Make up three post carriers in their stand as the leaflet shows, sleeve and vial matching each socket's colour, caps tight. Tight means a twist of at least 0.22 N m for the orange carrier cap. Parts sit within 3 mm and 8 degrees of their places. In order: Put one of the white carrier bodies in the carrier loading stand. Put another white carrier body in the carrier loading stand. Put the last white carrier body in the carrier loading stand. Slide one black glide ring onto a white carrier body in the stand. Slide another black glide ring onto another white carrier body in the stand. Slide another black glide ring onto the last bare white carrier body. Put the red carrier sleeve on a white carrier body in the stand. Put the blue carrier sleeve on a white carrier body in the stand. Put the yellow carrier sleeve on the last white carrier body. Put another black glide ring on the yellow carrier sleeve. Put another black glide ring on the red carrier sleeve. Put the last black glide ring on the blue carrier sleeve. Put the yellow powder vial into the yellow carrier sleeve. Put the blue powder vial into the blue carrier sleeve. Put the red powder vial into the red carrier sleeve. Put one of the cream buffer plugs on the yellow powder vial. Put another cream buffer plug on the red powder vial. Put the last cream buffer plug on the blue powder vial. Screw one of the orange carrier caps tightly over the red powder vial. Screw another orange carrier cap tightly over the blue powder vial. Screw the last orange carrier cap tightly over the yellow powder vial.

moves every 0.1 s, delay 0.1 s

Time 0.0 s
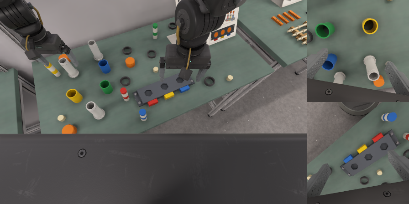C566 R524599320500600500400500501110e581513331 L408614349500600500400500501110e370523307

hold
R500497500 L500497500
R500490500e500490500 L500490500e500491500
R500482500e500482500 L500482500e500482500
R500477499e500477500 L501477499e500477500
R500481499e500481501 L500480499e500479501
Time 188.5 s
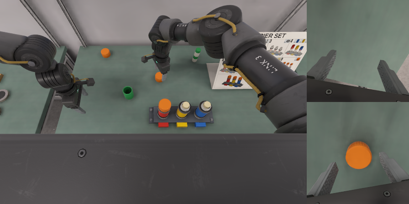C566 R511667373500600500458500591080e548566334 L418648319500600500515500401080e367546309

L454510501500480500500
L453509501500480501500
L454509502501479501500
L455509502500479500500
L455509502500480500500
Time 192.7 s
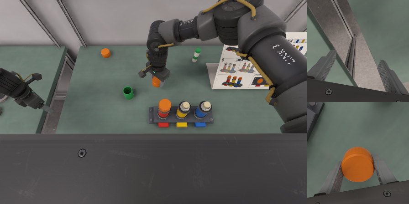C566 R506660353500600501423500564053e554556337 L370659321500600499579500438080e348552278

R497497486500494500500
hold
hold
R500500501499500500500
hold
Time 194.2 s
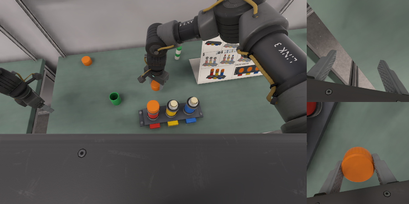C566 R505659349500600500420500559053e554555337 L370659322500600499579500438080e348552278

R502499499 L501499500 B508499423
B508499423
B508499425
B507499427
B507499433
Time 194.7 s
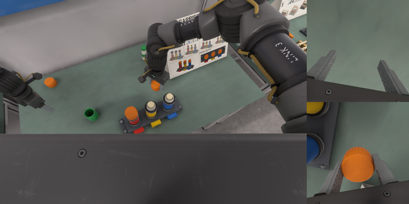C566 R506659349500600500420500559053e555555336 L370659322500600499579500438080e348552278

B506500442
R499499499 B505500451
L499500499 B504500462
L499500498 B503500475
R498500499 L498500498 B501500488
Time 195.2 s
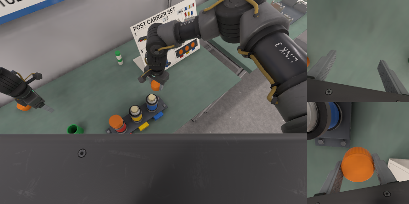C566 R505659349500600500420500559053e554555337 L370659321500600499579500438080e348552278

L498500497
hold
R499499499
hold
R501500501 L501500501
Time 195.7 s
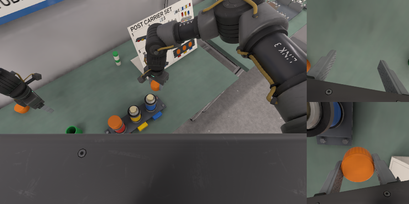C565 R505659349500600500420500559053e554555337 L370659321500600499579500438080e348552278

hold
hold
hold
R500488499500496500500 L489499500
R500475498500491500500 L477499502
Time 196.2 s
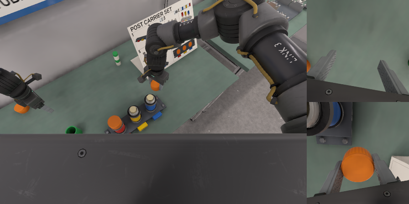C566 R505658349500600500419500558053e554554337 L368659321500600499578500438080e348552278

R498461494500487500500 L464498503
R496456486500484500500 L456498504
R493458473500482500500 L449498504
R490466462499481500500 L446499504501499500500
R488478457499482499500 L446501504
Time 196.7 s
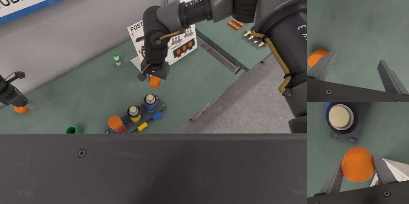C566 R502639340500600500406499533053e555538337 L346658324501600500579499438080e347552275

R489489458499483499500 L448505504
R490499465500486500500 L453511505
R493504476500491500500 L462516504
R497504487499495500500 L476519503
L487519502
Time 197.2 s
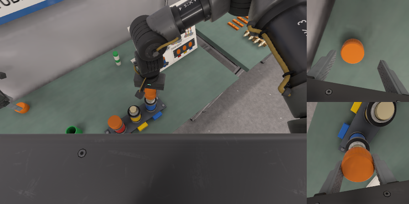C566 R498637325500600500401500513053e549536336 L325664325501600500579499439080e350557281

L496513500
hold
hold
L500499500
hold
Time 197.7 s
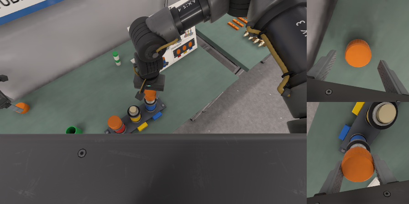C566 R498637325500600500401500513053e549536336 L324667325500600500579500439080e351560283

R500502500 L500502501
R500505501 L501507501500499501500
R500508501 L501513501
R500509500 L501518500
R500510499 L501518500
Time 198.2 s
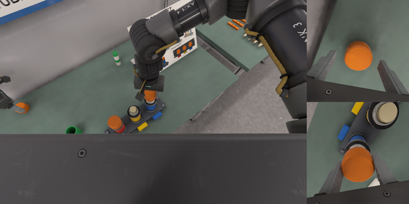C566 R498640325500600500401500513053e549538336 L324672326500600500580500440080e353563285

R500510500 L501516499
R500510500 L500510500500500500460
R500509500 L500505500500500500460
R501508499 L500502500500500500460
R501506500 L500500500500500500460
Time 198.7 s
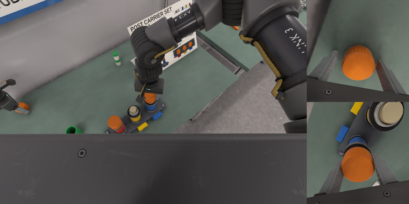C566 R498644325500600500401500513053e548542336 L324677326500600500580500440059e354567287

R500504500 L500500500500500500460
L500500500500500500490
L500500500500500500490
L500500500500500500490
hold
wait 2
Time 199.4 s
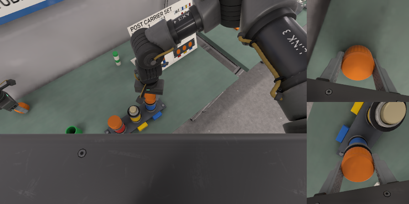C566 R498645325500600500401500513053e548543336 L324677326500600500580500440053e354567287

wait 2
R500502500500522500500
R500502500501544500500
R501502500501557500500
R501502501500558500500
R501502501500558500500
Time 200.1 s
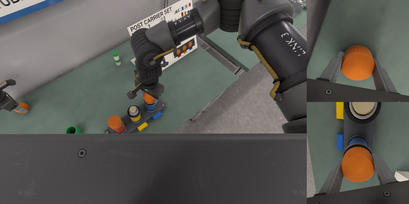C566 R498645325501600500430500572053e550547337 L324677326500600500580500440053e354567287

R500502501500558500500
R500502500501558500500e502508500
R500502500501557500500e500500500
R500502500501558500500
R500502501500558500500e501504500
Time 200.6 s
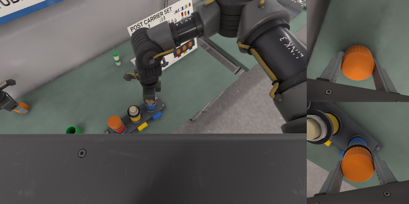C565 R498645325501600500520500598053e551550337 L324676326500600500580500440053e354566287

R500502501500558500500e500500500
R500502501500558500500
R500502500501558500500e500499500 L501500500
R500502501501558500500e499499500
R500502501501558500500
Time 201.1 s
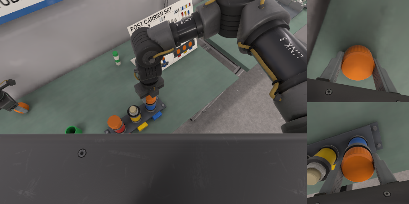C565 R498645325500600499593500537053e551550337 L324677326500600500580500440053e354566287

R500502501500558500500e500503500
R501502501500558500500e499500500
R501502501500557500500
R500502500501558500500e500502500
R500502501501558500500e499500500
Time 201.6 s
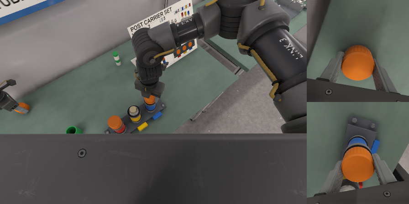C566 R498646325500600499582500443053e552551337 L324677326500600500580500440053e354567287

R500502501500557500500
R500502501500557500500e499499500
R500502501500558500500e499498500
R501502501500558500500
R501502500500558500500e499502500
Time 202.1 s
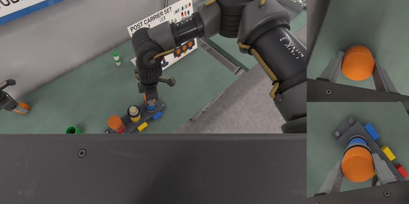C565 R498646325500600499498499400053e552551337 L324677326500600500580500440053e354567287

R500502500500558500500e499499500
R500502500500557500500
R500502501500555500510
R500502501500537500500
R501502501500518500500
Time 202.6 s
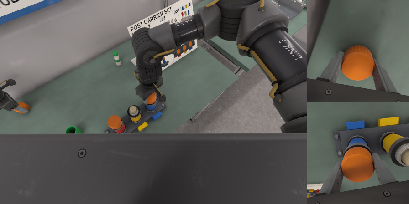C566 R498646325500600500421500439061e552553337 L324677326500600500580500440053e354566287

R501501500500505500500
hold
hold
hold
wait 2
R500500500500478500500
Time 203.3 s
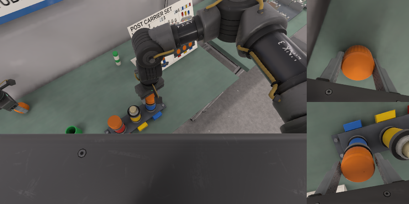C566 R498646325500600500418500442063e553554337 L324677326500600500580500440053e354566287

R500500500500455500500e496489500
R500500500500443500500
R500499500500442500500
R500500499500442500500e495487499
R501500500500441500500
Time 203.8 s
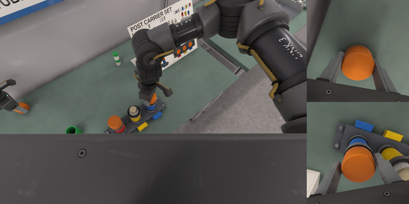C566 R498646325500600500483500402063e550549337 L324677326500600500580500440053e354567287

R500500500499441500500
R500499500499442500500e494486499
R500500500500442501500
R501499500500442501500
R501500499500442500500e493487498
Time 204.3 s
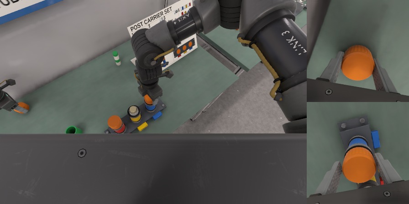C566 R498646325500600499574500433063e548543336 L324677326500600500580500440053e355567287

R501499500500441500500
R500500500500441500500e496493499
R500500500500442500500
R500500500500442500500e499501500
R500500500500442500500e500503500
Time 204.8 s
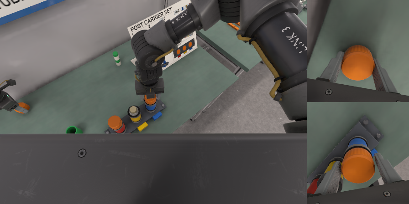C566 R498647325501600500596499527063e545539335 L324678326500600500580500440053e355567287

R500500500499442501500
R501500500500441500500e500500500
R500499500500442500500
R500500499500442500500e502502501
R500500500500442500500
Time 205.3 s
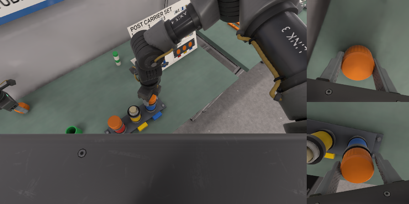C566 R498646325501600500528500596063e545539335 L324677326500600500580500440053e355567287

R501500500500442500500e503503501
R501500500500441500500e503502501
R500500500499442500500
R500500500499442500500e500500500
R500500500500442500500
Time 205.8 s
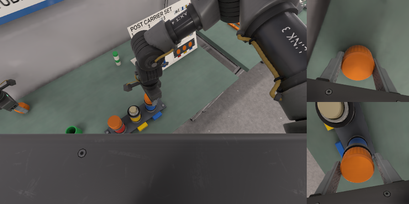C566 R498646325501600500434500575063e545539335 L324677326500600500580500440053e354567287

R501500499500442501500
R500499500500445500484
R500500500500463500500
R500500500500483500500
hold
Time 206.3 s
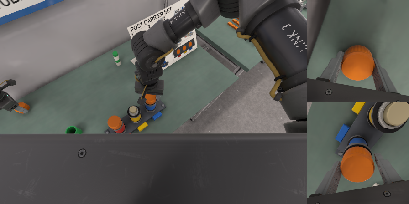C566 R498646325500600500400500502063e543536335 L324677326500600500580500440053e355567287

R501500500500499500500
hold
hold
hold
R500500500500500500492
hold
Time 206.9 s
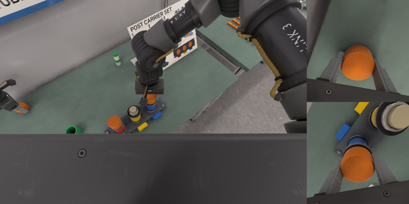C566 R498646325500600500400500501053e543536335 L324677326500600500580500440053e354567287

hold
R500500499500523500500
R501500499500545500500
R500500500500556500500
R500500500500557500500
R500500500500558500500
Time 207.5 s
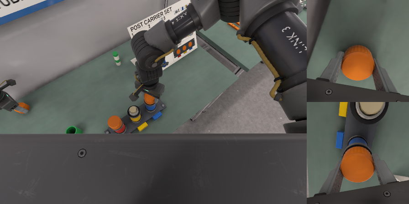C566 R498646325501600500423500564053e546541335 L324677326500600500580500440053e354567287

R500500500500558500500
R500500500500558501500
R500500500500557501500
R500500500501558500500
R500500500501559500500
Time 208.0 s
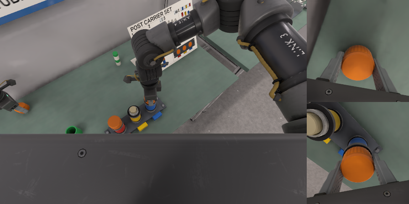C566 R498647325501600499511501599053e549548336 L324677326500600500580500440053e354567287

R500500500501559500500e504511501
R500500500501557500500
R500500500501557500500e502503500
R500500500500558500500e501500500
R500500501500558500500
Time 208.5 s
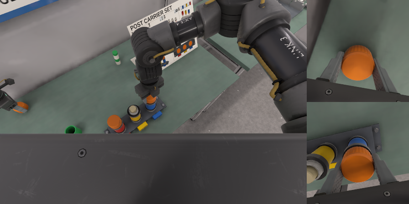C566 R498646325500600499590500544053e551551337 L324677326500600500580500440053e354566287

R500500500501558500500e500501500 L500500500
R500500500501558500500e500498500
R500500500500558500500
R500500500500558500500e499498500
R500500500500558500500
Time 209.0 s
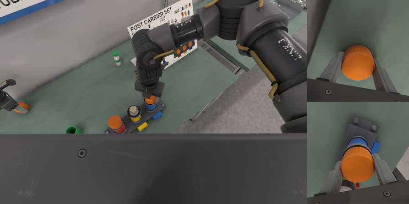C566 R498647325500600499586499449053e552552337 L324677326500600500580500440053e355567287

R500500500500558500500e500502500
R500500500501559500500e499499500
R500500500501558500500e499499500
R500500500501557500500e501502500
R500500501500558500500e500499500
